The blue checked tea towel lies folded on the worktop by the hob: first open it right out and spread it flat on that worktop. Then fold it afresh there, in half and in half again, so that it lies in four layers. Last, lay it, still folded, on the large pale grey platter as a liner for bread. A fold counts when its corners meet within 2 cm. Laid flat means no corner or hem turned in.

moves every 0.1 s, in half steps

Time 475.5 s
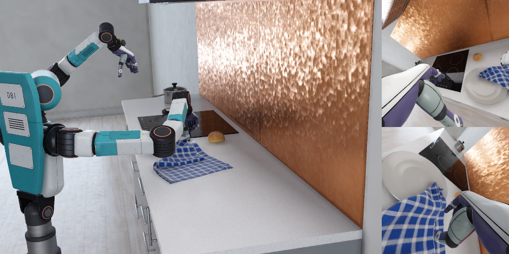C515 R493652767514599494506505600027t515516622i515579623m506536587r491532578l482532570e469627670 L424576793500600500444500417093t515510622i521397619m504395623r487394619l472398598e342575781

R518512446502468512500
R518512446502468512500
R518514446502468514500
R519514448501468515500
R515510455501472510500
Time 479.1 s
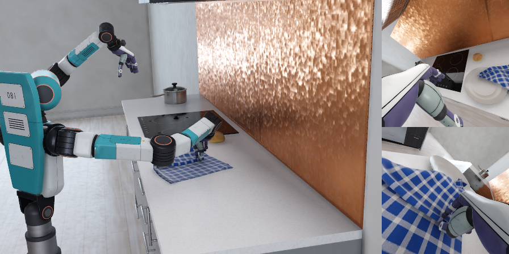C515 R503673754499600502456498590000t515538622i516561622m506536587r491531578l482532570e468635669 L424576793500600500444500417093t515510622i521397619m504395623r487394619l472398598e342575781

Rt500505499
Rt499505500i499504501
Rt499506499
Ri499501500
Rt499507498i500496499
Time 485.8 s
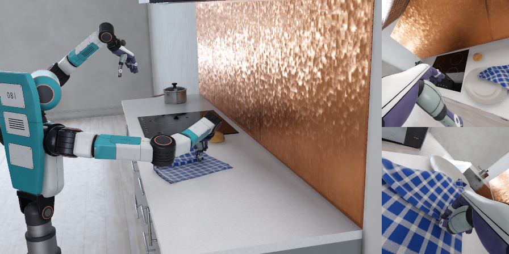C515 R503672753499600502456498590000t516541624i517555621m506537587r491531576l482532568e468635669 L424576793500600500444500417093t515510622i521397619m504395623r487394619l472398598e342575781

Rm500498496r500499496l502499496
R498486501m501498496r500499496l502500496
R496472499m501498496r500499496l501499496
R491462499500502500500m500498496r500499496l501499496
R487458498499504498500m500498496r500499496l500500497 L497498499
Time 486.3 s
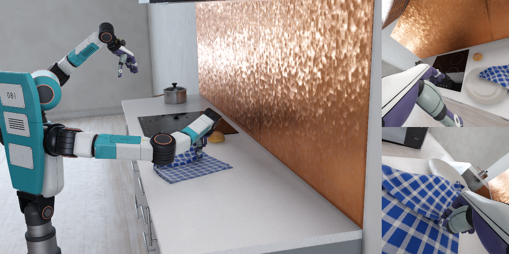C515 R502669753499600502456498590000t516541624i517555621m506537585r492530572l484530562e468633668 L424576793500600500445500417093t515510622i521397619m504395623r487394619l472398598e342575781

R485456501497508499500m500498496r500499496l500500498
R485456501496510499500m501498496r500499496l500500498 L502500499
R489470499497508499500r500500496l500501498
Rm500498496r500500496 L499498498
hold
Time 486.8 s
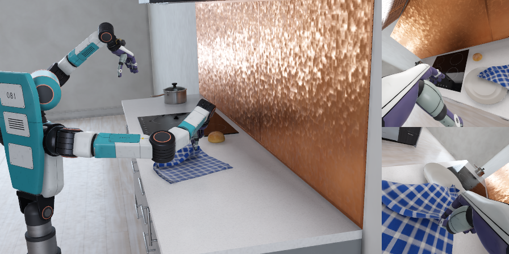C515 R499659753501600500462500593000t516542624i517555621m506537584r492528566l483531557e469630666 L424576793500600500444500417093t515510622i521397619m504395623r487394619l472398598e342575781

Rm500498496r500500497
Rm501498496
Rm501498496
R496498501
R497498503m500499496
hold
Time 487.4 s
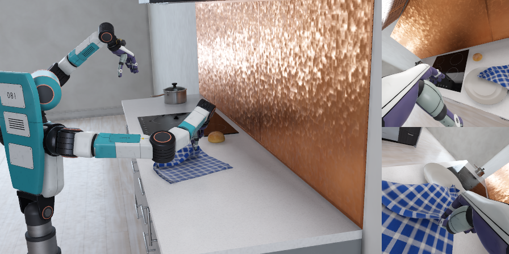C515 R499659754500600500462500593000t516542624i517555621m506536582r492528565l483531556e469631667 L424576793500600500444500417093t515510622i521397619m504395623r487394619l472398598e342575781

Rm500499496
Rm501499496
Rm501499496
R488488502m500499496
R468466506500502500500m500499496
R452446509500504500500m500499496
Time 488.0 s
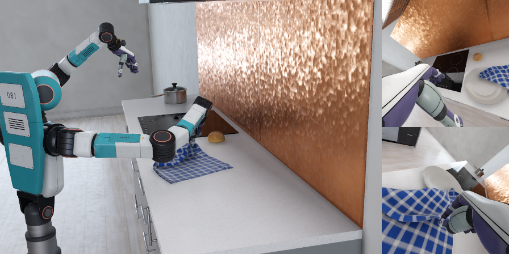C515 R494654755500600500463500593000t516542624i517556621m506536578r492528565l483531556e469630666 L424576793500600500444500417093t515510622i521397619m504395623r487394619l472398598e342575781

R448440508500506500500m500499496
R448442508500506500500m500499496e501474491
R448444508500506500500e501476497
R447448511501506502500m501499497
R441458513501504502500
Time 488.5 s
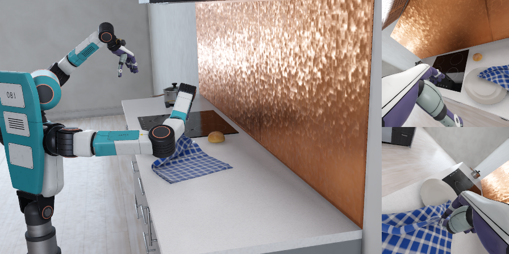C515 R481640757500600500468500595000t516542624i517556621m506535575r492528565l483531556e469625665 L424576793500600500444500417093t515510622i521397619m504395623r487394619l472398598e342575781

R435470515500504500500m501499497
R431480514500506500500
R427490515501508502500m500499498
R428498517501508502500
R432506518500506500500m500498498
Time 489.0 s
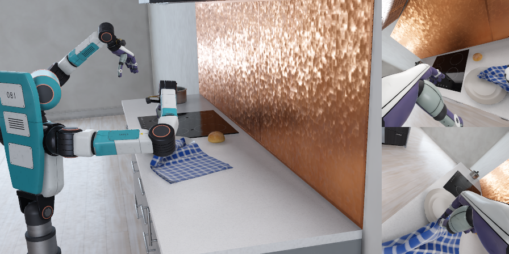C515 R462636762500600500474500597000t516542624i517556621m507535573r492528565l483531556e469624666 L424576793500600500444500417093t515510622i521397619m504395623r487394619l472398598e342575781

R439516518500504500500e501498508
R442526517501504502500
R448532515500506500500m500499497
R451536516500506500500
R451538516
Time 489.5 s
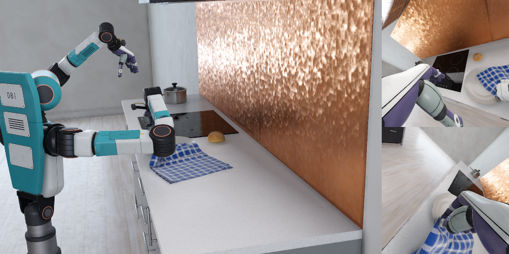C515 R446645767500600500479500598000t516542624i517556621m506534573r492528565l483531556e469625669 L424576793500600500444500417093t515510622i521397619m504395623r487394619l472398598e342575781

R460532513501502502500
R479516507
R496502501500502500500
R499498498
hold
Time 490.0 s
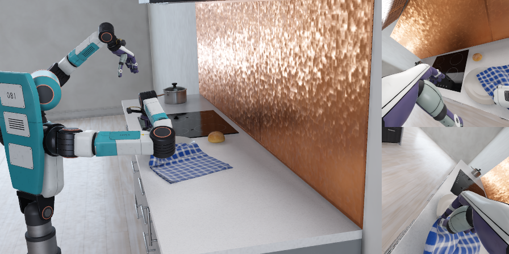C515 R442648768500600500481500598000t516542624i517556621m506534573r492528565l483531556e469627671 L424576793500600500444500417093t515510622i521397619m504395623r487394619l472398598e342575781

R500500500
hold
hold
hold
hold
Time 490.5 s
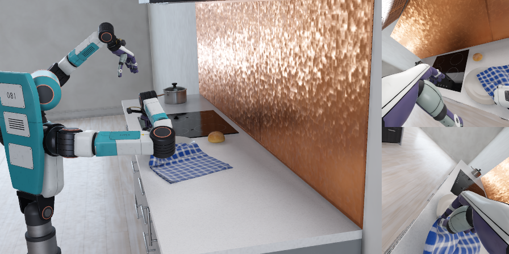C515 R442648768500600500481500598000t516542624i517556621m506534573r492528565l483531556e469627671 L424576793500600500444500417093t515510622i521397619m504395623r487394619l472398598e342575781

R501482479500514500500
R502464455500528500500
R502458447500534500500
R503464451500534500500
R509470455499534498500
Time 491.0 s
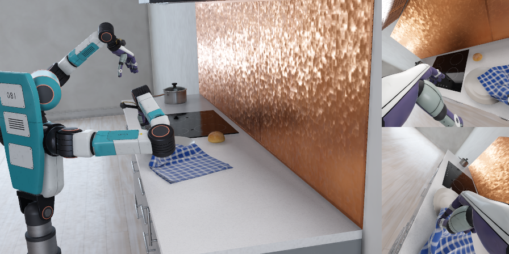C515 R443640757500600500507500600000t516542624i517556621m506534573r492528565l483531556e469623662 L424576793500600500444500417093t515510622i521397619m504395623r487394619l472398598e342575781

R510476455500534500500
R511482456500534500500
R514486458498534501500
R515490462498534501500
R515494462500534500500
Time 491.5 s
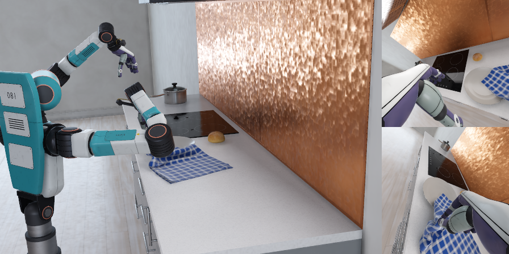C515 R446636747500600500537500593000t516542624i517556621m506534573r492528565l483531556e468620654 L424576793500600500444500417093t515510622i521397619m504395623r487394619l472398598e342575781

R516496459500534500500
R518500458498532501500
R517506461496532501500
R517510463495534504500
R519514462495534504500
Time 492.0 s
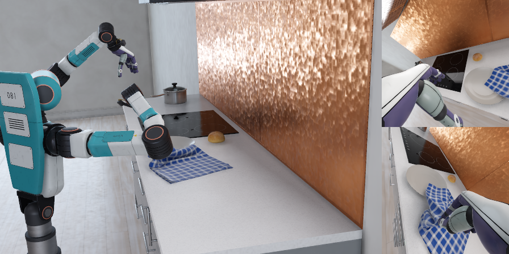C515 R452637735497600498567503574000t516542624i517556621m506534573r492528565l483531556e466620646 L424576793500600500444500417093t515510622i521397619m504395623r487394619l472398598e342575781

R519518462495532504500
R519518462495532504500
R521516462496534506500
R519518460496534506500
R519522460495532504500
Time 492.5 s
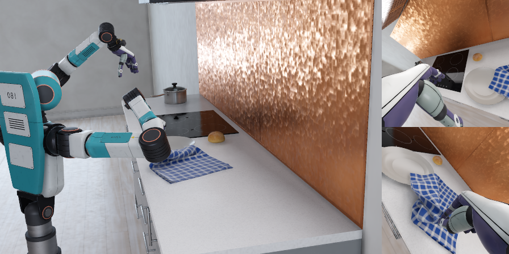C515 R457643724492600496586509550000t516542624i517556621m506534573r492528565l483531556e464620640 L425577794500600500444500417093t515510622i521397619m504395623r487394619l472398598e343575781

R521526460496532506500
R521528460496532508500
R522532459497534509500
R525536460497534509500
R524536458497532509500
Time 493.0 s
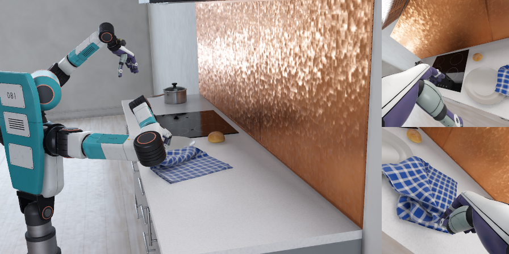C515 R463652713483598497596518520000t516542624i517556621m506534573r492528565l483531556e461621631 L425576793500600500444500417093t515510622i521397619m504395623r487394619l472398598e342575781

R524536458499532509500
R524536458499532509500
R521532462498530507500
R511520475497518505500
hold
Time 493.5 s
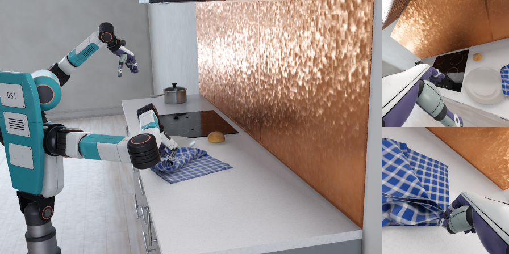C515 R468660704476597501597524497000t516542624i517556621m506534573r492528565l483531556e456620623 L424576793500600500444500417093t515510622i521397619m504395623r487394619l472398598e342575781

hold
hold
hold
hold
hold
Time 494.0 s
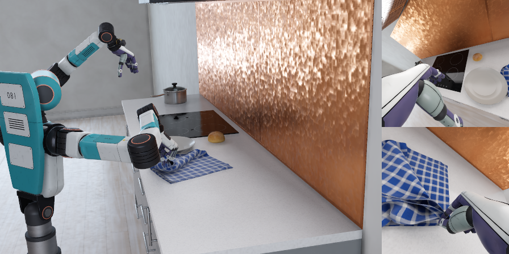C515 R468659705476597500597524497000t516542624i517556621m506534573r492528565l483531556e456620623 L424576793500600500444500417093t515510622i521397619m504395623r487394619l472398598e342575781

R503510491500504500500
R508522480500506500500
R511526475501508502500
R512526477501508502500
R510524480501506502500
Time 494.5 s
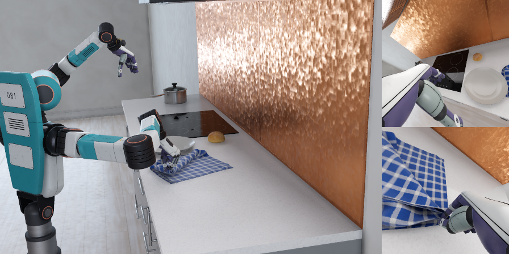C515 R470666700475597502596525491000t516542624i517556621m506534573r492528565l483531556e453619618 L424576793500600500444500417093t515510622i521397619m504395623r487394619l472398598e342575781

R508522480500504500500
R507520483500504500500e492504488
R505518488500504500500
R502510493
hold
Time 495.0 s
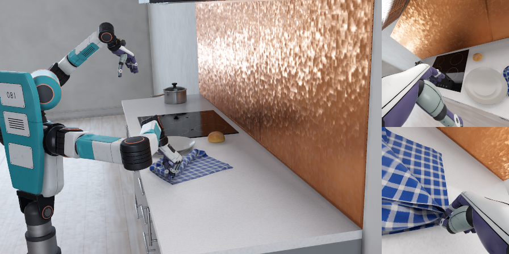C515 R472670696474597503596526489000t516542624i517556621m506534573r492528565l483531556e451619615 L424576793500600500444500417093t515510622i521397619m504395623r487394619l472398598e342575781

R500500500
hold
R500498500
hold
hold
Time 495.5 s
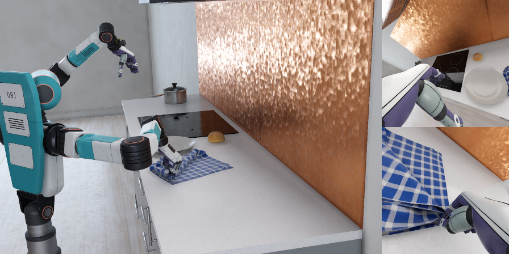C515 R472670696475597503596526489000t516542624i517556621m506534573r492528565l483531556e451619615 L424576793500600500444500417093t515510622i521397619m504395623r487394619l472398598e342575781

R501498497
hold
hold
R499498503
hold
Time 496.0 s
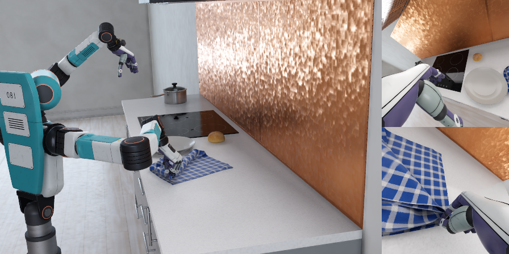C515 R472670696475597503596526489000t516542624i517556621m506534573r492528565l483531556e451619615 L424576793500600500444500417093t515510622i521397619m504395623r487394619l472398598e342575781

hold
hold
hold
hold
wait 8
R509486495500504500500
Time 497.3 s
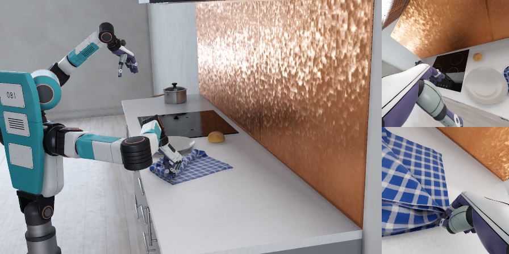C515 R472670697475597503596526489000t516542624i517556621m506534573r492528565l483531556e451619615 L424576794500600500445500417093t515510622i521397619m504395623r487394619l472398598e342575781

R518472492500506500500
R524474490500506500500
R525484488500506500500
R528496483500506500500
R527506481500506500500
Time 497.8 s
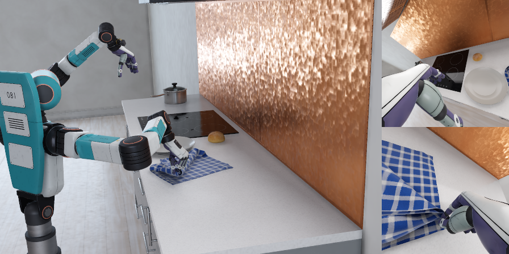C515 R479665694475597504595526483000t516542624i517556621m506534573r492528565l483531556e450618614 L424576793500600500444500417093t515510622i521397619m504395623r487394619l472398598e342575781

R517506486
hold
R499498498
hold
hold
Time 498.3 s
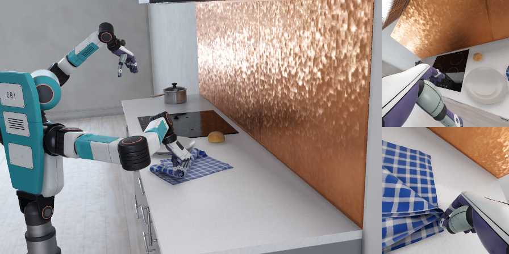C515 R481666692475597505595526482000t516542624i517556621m506534573r492528565l483531556e450618613 L424576793500600500445500417093t515510622i521397619m504395623r487394619l472398598e342575781

hold
R499500498
hold
hold
hold
hold
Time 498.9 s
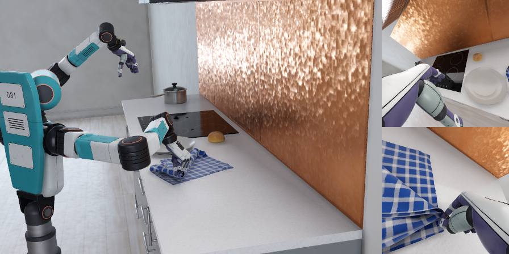C515 R481666692475597505595526482000t516542624i517556621m506534573r492528565l483531556e450618613 L425576793500600500444500417093t515510622i521397619m504395623r487394619l472398598e343575781

hold
hold
hold
hold
hold
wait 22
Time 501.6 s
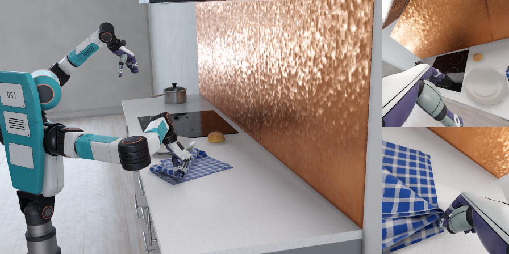C515 R481666692475597505595526482000t516542624i517556621m506534573r492528565l483531556e450618613 L425577794500600500444500417093t515510622i521397619m504395623r487394619l472398598e343575781

R498500501
hold
R497500503
R488504502
R480508502500498500500
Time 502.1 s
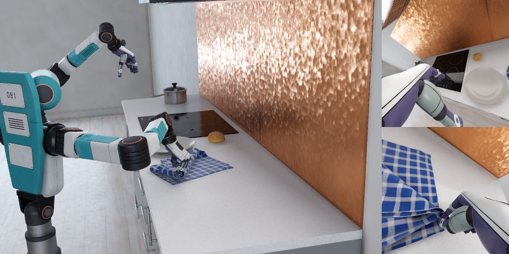C515 R480667692475597505595526482000t516542624i517556621m506534573r492528565l483531556e450618613 L424576793500600500444500417093t515510622i521397619m504395623r487394619l472398598e342575781

R480510502
R480510502500498500500
R482512497
R487514498
R493508498
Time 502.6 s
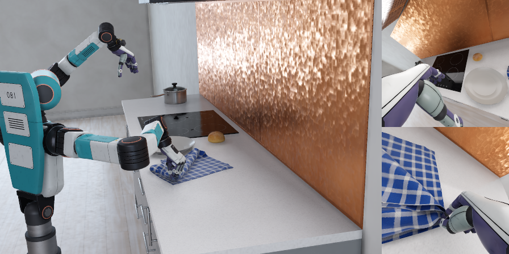C515 R475670693475597504595526483000t516542624i517556621m506534573r492528565l483531556e449618613 L424576793500600500444500417093t515510622i521397619m504395623r487394619l472398598e342575781

hold
hold
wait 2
R498498501t500514494i501490497m501499499r500501500l500500502
R496498501t500507496i501495498m500501503r500500503l501499505
R494498500t499496498i500502501m500501508r499502509l500499509
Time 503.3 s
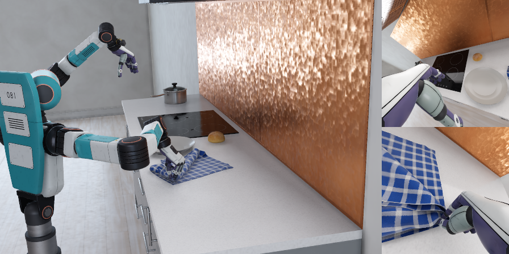C515 R475671693475597504595526484000t516541624i517555621m506534574r492529568l483531559e449618613 L424576793500600500444500417093t515510622i521397619m504395623r487394619l472398598e342575781

R494498500t499500498i500499500m500502513l499501512
R496498499t499497499i499503501m500500509r500501504
R496496501t499498499m500501505r500501503
R494496500t499496499i499505501m500501503r500501503
R494498500t500494500i499506501l501501502
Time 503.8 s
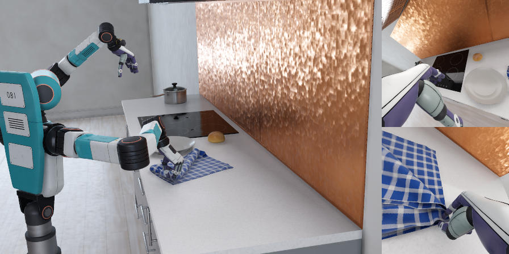C515 R473670693475597504595526484000t515536621i516560622m507536586r491531577l482532570e449618613 L424576793500600500444500417093t515510622i521397619m504395623r487394619l472398598e342575781

R496498499t500491500i499508501m500501502
R496494501t500491500i499508501
R496482501t500494500
R498468501
R498452501
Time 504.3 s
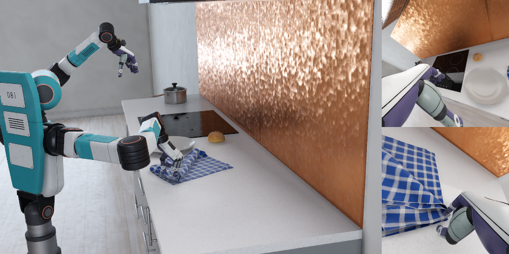C515 R473666693475597504595526483011t515527622i515569623m507536587r491532578l482532570e449618613 L425576793500600500444500417093t515510622i521397619m504395623r487394619l472398598e342575781

R498444507
R497452530499506496500t500496500i500504500
R500468557498512492500t500493500i500507500
R499480576497516490500
R497486581497518490500
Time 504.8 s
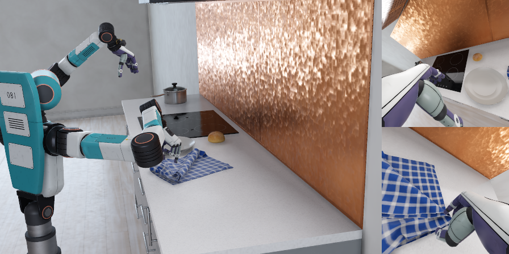C515 R473655704480598505595521476020t515521622i515575623m507536587r491532578l482532570e459620627 L425577793500600500444500417093t515510622i521397619m504395623r487394619l472398598e342575781

R495492569497516490500e540502590 Le500502500
R498494553498512492500e523480564 Le500502500
R500492544498508494500e516470549 Le502500499
R496494546498508494500e513470553 Le500500500
R492498559498512492500e512466570
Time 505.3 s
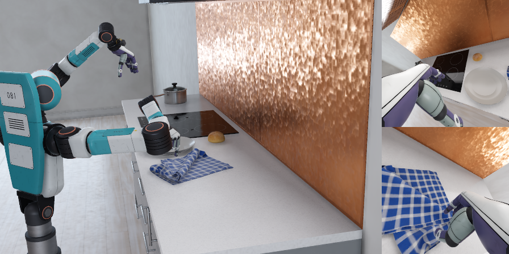C515 R472654721488599504592513463021t515520622i515576623m507536587r491532578l482532570e466616646 L424576793500600500444500417093t515510622i521397619m504395623r487394619l472398598e343575781

R489502575497516490500e513462591
R484506581497518490500e507458599
R482512580498518492500e500466603
R478514576498518492500e493474603
R477518577496518493500e485470604
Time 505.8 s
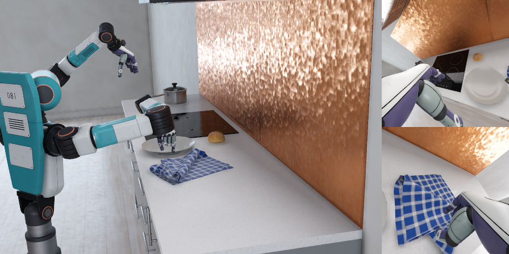C515 R468657743496600502585504448021t515520622i515576623m507536587r491532578l482532570e467606673 L424576793500600500444500417093t515510622i521397619m504395623r487394619l472398598e343575781

R477518577496518493500e476462602
R477516573498518492500e469462598
R484508547499512496500e476474562
hold
R499498498502500499500
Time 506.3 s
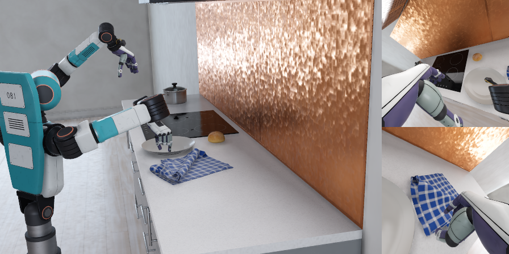C515 R464660755500600499579500438021t515519622i515576623m507536587r491532578l482532570e462599693 L424576793500600500444500417093t515510622i521397619m504395623r487394619l472398598e343575781

L499498498
R499500503500498500500 L497500503
R503508501500488500500e501494491
R506516498500476500500e501488485
R505520496500470500500e503488478
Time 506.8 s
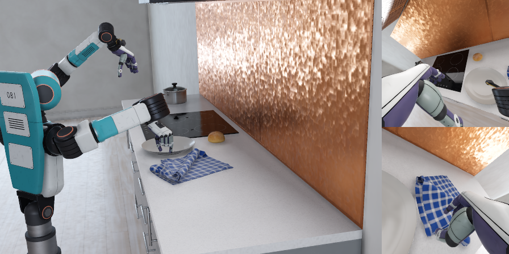C515 R465662756500600500586500449021t515519622i515576623m507536587r491532578l482532570e462598692 L424576793500600500444500417093t515510622i521397619m504395623r487394619l472398598e342575781

R505520496500470500500
R507518496502470499500
R507520496502470499500
R508522498500472500500
R504524501500476500500 L500498500
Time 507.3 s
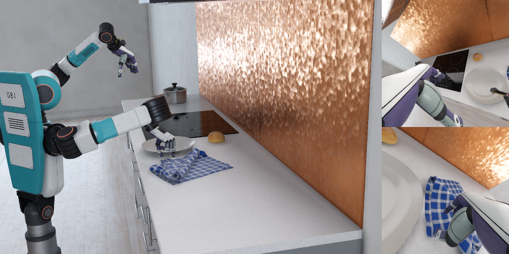C515 R467668755500600500597500474021t515519622i515576623m507536587r491532578l482532570e464599686 L424576793500600500444500417093t515510622i521397619m504395623r487394619l472398598e342575781

R502530499500486500500
R501532497
R501520497
R500504500502500499500
R497500499
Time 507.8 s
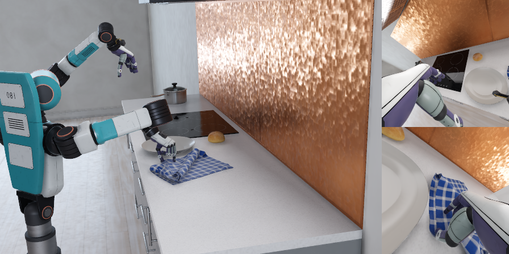C515 R467673755500600500598500478021t515520622i515576623m507536587r491532578l482532570e465602685 L424576793500600500445500417093t515510622i521397619m504395623r487394619l472398598e342575781

hold
hold
hold
R502502499
R502504499
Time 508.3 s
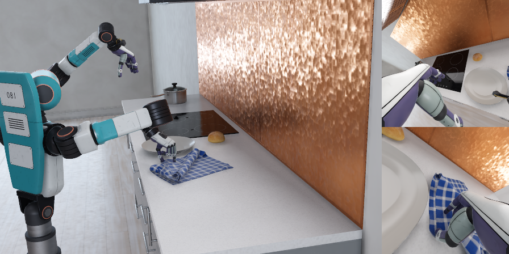C515 R468674755500600501598500478022t515519622i515576623m507536587r491532578l482532570e465603685 L424576793500600500444500417093t515510622i521397619m504395623r487394619l472398598e343575781

R499504498t500500501
R498506501 L498500501
hold
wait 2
Rt501501500i500498500
Rt501504500i500496500
